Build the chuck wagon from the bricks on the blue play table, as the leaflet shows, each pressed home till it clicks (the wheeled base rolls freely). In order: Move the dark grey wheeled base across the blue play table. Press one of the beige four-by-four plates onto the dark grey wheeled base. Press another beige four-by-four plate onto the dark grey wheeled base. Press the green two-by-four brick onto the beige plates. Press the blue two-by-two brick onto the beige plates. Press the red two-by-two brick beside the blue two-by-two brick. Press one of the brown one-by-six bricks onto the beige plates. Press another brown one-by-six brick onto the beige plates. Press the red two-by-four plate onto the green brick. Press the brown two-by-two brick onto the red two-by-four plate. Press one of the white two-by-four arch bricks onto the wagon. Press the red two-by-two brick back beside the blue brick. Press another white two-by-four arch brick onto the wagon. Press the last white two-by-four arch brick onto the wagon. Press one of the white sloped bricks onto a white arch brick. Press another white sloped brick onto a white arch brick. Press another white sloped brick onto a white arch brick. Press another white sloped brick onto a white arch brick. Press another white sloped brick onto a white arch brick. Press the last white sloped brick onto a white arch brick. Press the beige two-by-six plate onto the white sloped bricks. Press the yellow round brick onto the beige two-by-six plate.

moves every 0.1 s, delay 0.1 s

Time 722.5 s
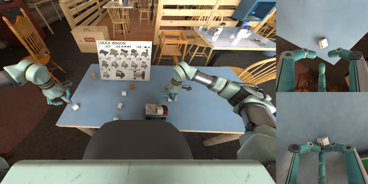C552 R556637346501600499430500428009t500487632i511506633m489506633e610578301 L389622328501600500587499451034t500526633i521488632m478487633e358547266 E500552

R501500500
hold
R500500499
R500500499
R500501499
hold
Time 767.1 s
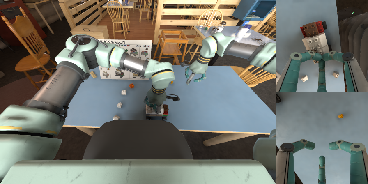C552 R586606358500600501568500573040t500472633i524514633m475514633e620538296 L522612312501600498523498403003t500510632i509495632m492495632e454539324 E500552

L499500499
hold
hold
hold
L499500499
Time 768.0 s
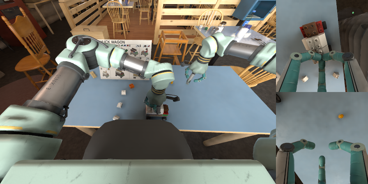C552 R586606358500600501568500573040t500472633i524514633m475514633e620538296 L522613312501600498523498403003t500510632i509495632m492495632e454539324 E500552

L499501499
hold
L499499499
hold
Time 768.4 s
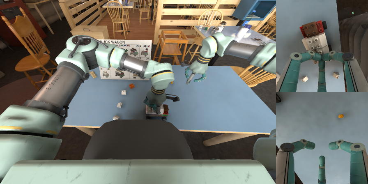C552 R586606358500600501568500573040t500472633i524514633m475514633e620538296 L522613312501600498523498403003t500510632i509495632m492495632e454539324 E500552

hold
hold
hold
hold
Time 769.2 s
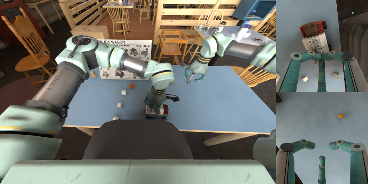C552 R586606358500600501568500573040t500472633i524514633m475514633e620538296 L522613312501600498523498403003t500510632i509495632m492495632e454539324 E500552

L499508498
L499511498
L499512498
L498513498
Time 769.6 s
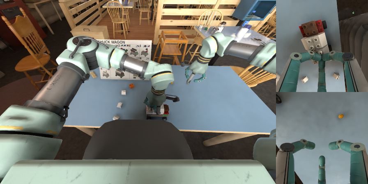C552 R586606358500600501568500573040t500472633i524514633m475514633e620538296 L523614312501600498523498403004t500510632i509494632m492495632e454540324 E500552

L498515499t500492495i488508491m511507491
L498515499
L498515499
L497515498
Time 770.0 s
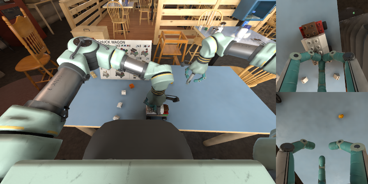C552 R586606358500600501568500573040t500472633i524514633m475514633e620538297 L523615313501600499523498403004t500510630i509494631m492495630e455541325 E500552

L497516498
hold
L497516498
hold
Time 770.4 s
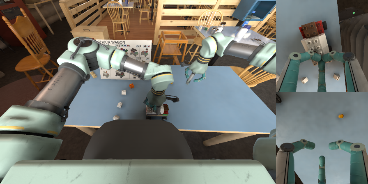C552 R586606358500600501568500573040t500472633i524514633m475514633e620538297 L523615313502600499523498403004t500510630i509494630m492495629e455541325 E500552

L497517498
hold
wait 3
L497514499
L497510499
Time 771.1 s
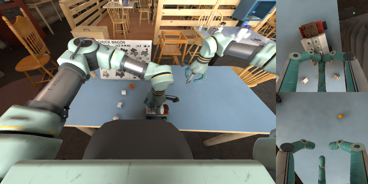C552 R586606358500600501568500573040t500472633i524514633m475514633e620538297 L523615313502600499523498403005t500510629i509494629m492494629e455541325 E500552

L497506499
L497503499
L498502498
L498501498
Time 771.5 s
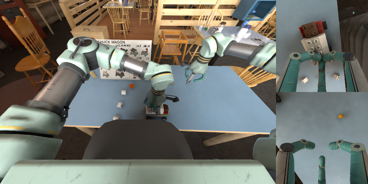C552 R586606358500600501568500573040t500472633i524514633m475514633e620538297 L523615312501600498523498403004t500510630i509495631m492495630e454540325 E500552

L498501498
L499500498
hold
L499500498
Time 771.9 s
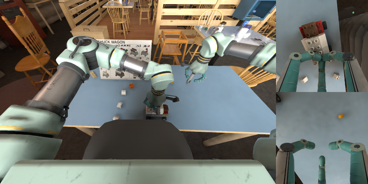C552 R586606358500600501568500573040t500472633i524514633m475514633e620538296 L522614312501600498523498403004t500510631i509495632m492495631e454540324 E500552

hold
hold
L499498499t500495497i492505495m507505495
Lt500499499i498501499m501501499
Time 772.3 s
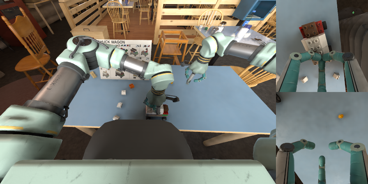C552 R586606358500600501568500573040t500472633i524514633m475514633e620538296 L522614312501600498523498403004t500510632i509495632m492495631e454540324 E500552

Lt500501500i501499500m499499500
Lt500502500i502499500m498499500
hold
Lt500502500m498499500
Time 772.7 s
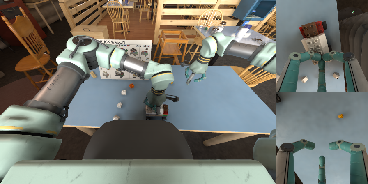C552 R586606358500600501568500573040t500472633i524514633m475514633e620538296 L522614312501600498523498403006t500511632i510494632m491494631e454540324 E500552

Lm498499501
Lt500501500i501500500
Lt500501501
L499496499m499500501
L499493499
L499490499
L498489498
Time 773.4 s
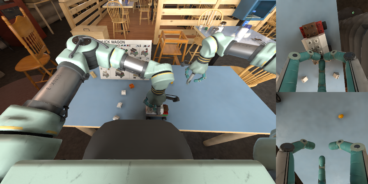C552 R586606358500600501568500573040t500472633i524514633m475514633e620538296 L522613312501600498523498403010t500513633i511494632m489493633e454539324 E500552

L498491498
hold
hold
hold
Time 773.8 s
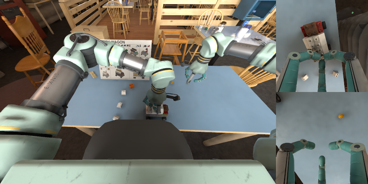C552 R586606358500600501568500573040t500472633i524514633m475514633e620538296 L522611312501600498523498403010t500513633i511494632m489493633e454537324 E500552

hold
L494496499t500507500i506496501m494497500
L488493498500499500500
L476492497t500505500
L464494495i502499500
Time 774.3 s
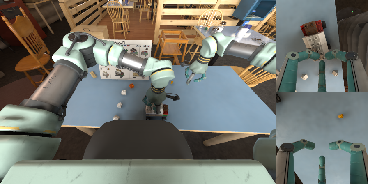C552 R586606358500600501568500573040t500472633i524514633m475514633e620538296 L521610312501600498524498403020t500519633i515491633m485491633e453537324 E500552

L452496494501498500500
L445498492
L440500492501498500500
L438502492500498501500
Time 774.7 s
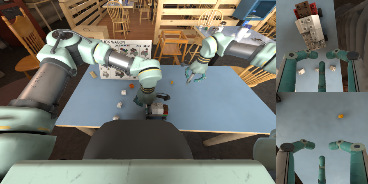C552 R586606358500600501568500573040t500472633i524514633m475514633e620538296 L508609310501600499525499403024t500520633i517490633m483490633e440535324 E500552

L438505492500497501500
L439508492
L441512491500497500500
L443517491
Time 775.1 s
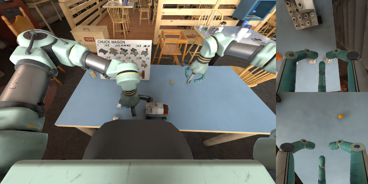C552 R586606358500600501568500573040t500472633i524514633m475514633e621538296 L489610308501600499528499404024t500520633i517490633m483490633e422535321 E500552

L447519492500498500500
L452520493501498501500
L460517494
L469513494
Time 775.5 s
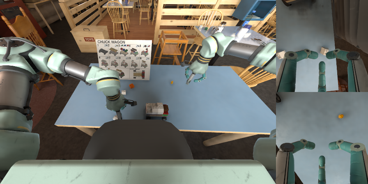C552 R587606358500600501568500573040t500472633i524514633m475514633e621538296 L473616306501600499530499405024t500520633i517490633m483490633e405538315 E500552

L480507496
hold
hold
hold
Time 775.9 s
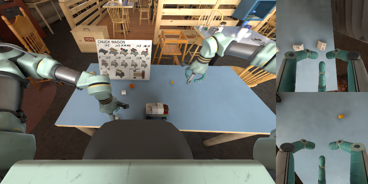C552 R587606358500600501568500573040t500472633i524514633m475514633e621538296 L465619305500600500531500405024t500520633i517490633m483490633e398540311 E500552

hold
L499505499t500495500i496502500m504502500
L499511498t500494500i495503500m505502500
L498518498t500495500m505502500
L498522498t500500499i499501499m501501499
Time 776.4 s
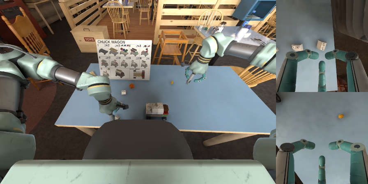C552 R587606358500600501568500573040t500472633i524514633m475514633e621538296 L465621305500600500531500405017t500516633i515492633m485492633e398541311 E500552

L498522498t500497498i495503497m505503497
L498521497t500499500i498501499m502501499
L498517497t500496498i494503497m506503497
L498513497t500494496i491505494m509505494
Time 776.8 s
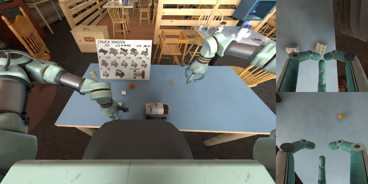C552 R587606358500600501568500573040t500472633i524514633m475514633e621538296 L464628305500600500531500405009t500513631i510494631m490494631e398546312 E500552

L499508498t500500501i500500501m500500501
Li504498503m496498503
hold
hold
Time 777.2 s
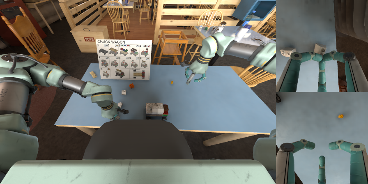C552 R587606358500600501568500573040t500472633i524514633m475514633e621538296 L464631304500600500531500405005t500512632i509495631m491495631e399548312 E500552

Li501499501
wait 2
L500500499
L501500500
hold
L500500500
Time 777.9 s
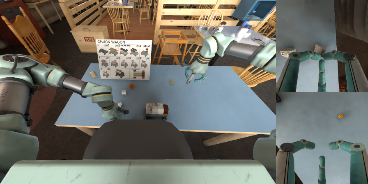C552 R587606358500600501568500573040t500472633i524514633m475514633e621538296 L464632304500600500531500405009t500513632i511494633m489494632e399549312 E500552

hold
L499501500
hold
hold
L500500499
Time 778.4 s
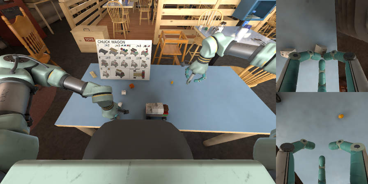C552 R587606358500600501568500573040t500472633i524514633m475514633e621538296 L464632305500600500531500405009t500513632i511494633m489494632e399549312 E500552

L500500499
L500501499
hold
hold
L499500499
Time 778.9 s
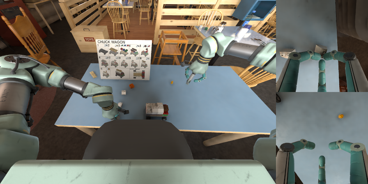C552 R587606358500600501568500573040t500472633i524514633m475514633e621538296 L464633305500600500531500405009t500513632i511494633m489494632e399549312 E500552

L499500499
L499501499
hold
hold
L500500499
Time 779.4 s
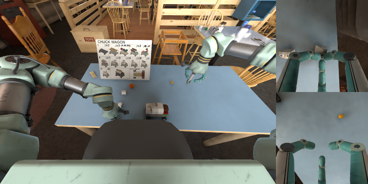C552 R587606358500600501568500573040t500472633i524514633m475514633e621538296 L464633305500600500531500405009t500513632i511494633m489494632e399550312 E500552

L500500499
L500501499
hold
L499499499
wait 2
L500499499
Lt500500501
hold
Lt500499500i499501500m501501500
Lt500495500i496502500m504502500
hold
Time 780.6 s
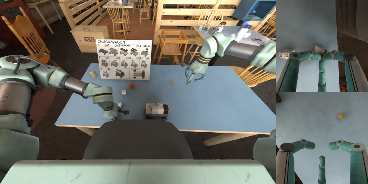C552 R587606358500600501568500573040t500472633i524514633m475514633e621538296 L464633305500600500531500405008t500512632i511494633m489494632e399550312 E500552

Lt500501500i499500500m504502500
Lt500498498i497502497m503502497
Lt500497497i495503496m504503496
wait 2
L499497499
L499494499
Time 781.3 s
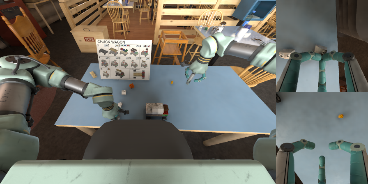C552 R587606358500600501568500573040t500472633i524514633m475514633e621538296 L464633305500600500531500405004t500510632i509495632m491495632e399550312 E500552

L499492499
L500491499
L500491499t500495497i495504496m505502496
L500491499i494504496m506503496
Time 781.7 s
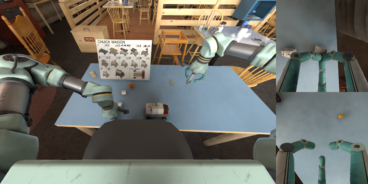C552 R587606358500600501568500573040t500472633i524514633m475514633e621538296 L464631305500600500531500405004t500510632i509495632m491496632e399549312 E500552

L499493499t500494497i493505495m507503495
hold
Lt500494496i492506494m508504494
Lt500493495i491506493m509505493
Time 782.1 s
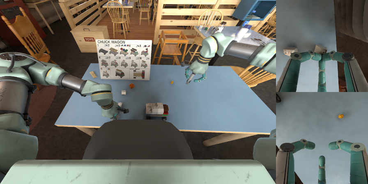C552 R587606358500600501568500573040t500472633i524514633m475514633e621538296 L464630305500600500531500405004t500510633i509495633m492495632e399547312 E500552

Li490507492
Lt500492494i489507491m510506492
L500498499
L500492499499500500500t500491493i488508490m511507491
L500484500
L500473500499498499500
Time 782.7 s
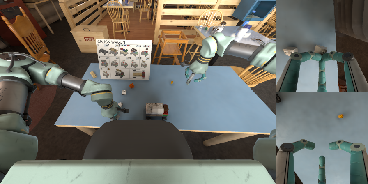C552 R587606358500600501568500573040t500472633i524514633m475514633e621538296 L464629305500600500531500405004t500510632i509495632m492495632e399547312 E500552

L500464500500496499500
L500455500500493499500
L503451501499491499500
L514456505499490499500
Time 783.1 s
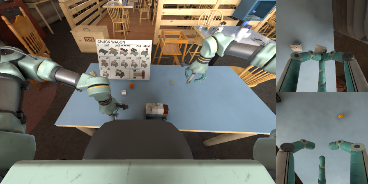C552 R587606358500600501568500573040t500472633i524514633m475514633e621538296 L464620305501600499534499406004t500510632i509495632m492495632e397540310 E500552

L527465510499489499500
L540478515499489499500
L547488518499489499500
L550495520499489499500
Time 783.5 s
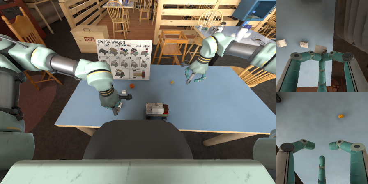C552 R587606358500600501568500573040t500472633i524514633m475514633e621538296 L471608308502600498544498410004t500510632i509495632m492495632e402534312 E500552

L551498520499489499500
L551500520500489498500
L551500519500489498500
L551500516500489498500
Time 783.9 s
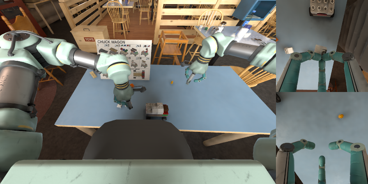C552 R587606358500600501568500573040t500472633i524514633m475514633e621538296 L487607314503600497555496416004t500510632i509495632m491495632e416534319 E500552

L552499512500489498500
L554499505500489498500
L554499499500489498500
L551500495500490498500
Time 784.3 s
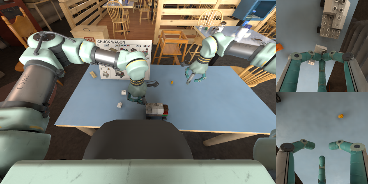C552 R587606358500600501568500573040t500472633i524514633m475514633e621538296 L503607319505600497564495424004t500510632i509495632m491495632e431536323 E500552

L545501494500492498500
L534506495500494499500
L521510496
L510509497
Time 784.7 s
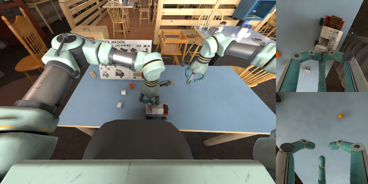C552 R586606358500600501568500573040t500472633i524514633m475514633e620538296 L518608318506600497571494430004t500510632i509495632m491495632e445538324 E500552

L504505498501500499500
hold
hold
hold
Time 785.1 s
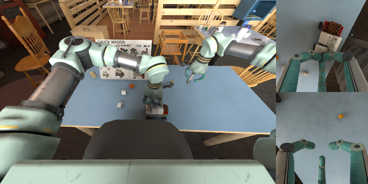C552 R586606358500600501568500573040t500472633i524514633m475514633e620538296 L521610317507600498572494431004t500510632i509495632m491495632e448540324 E500552

L500500498
L501501497
L502502496500500501500
L502503496
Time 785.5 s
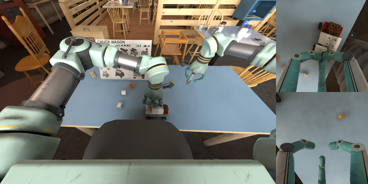C552 R586606358500600501568500573040t500472633i524514633m475514633e620538296 L521611317507600498572494431004t500510632i509495632m491495632e448541324 E500552

L502502496500501501500
L502502496
L501502497
L500502498500501501500
